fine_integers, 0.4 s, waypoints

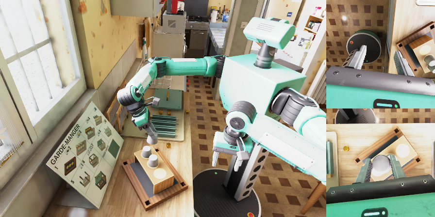R 624 4 244, -40 27 -88, 38 92 10, 41. L 484 303 298, 0 -1 -100, 77 -64 0, 63. Base. Camera 896 624 837, -37 -74 -56, -90 43 4
62362,448,24381,-4835,-26199,-2667,4074,48375,30339,29770,28364,13396,-111,6285,0,0,0

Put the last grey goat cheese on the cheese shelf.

63538,10871,19064,-8520,-23810,-2729,3498,48369,30322,29777,28358,13391,-116,6285,1,5,4
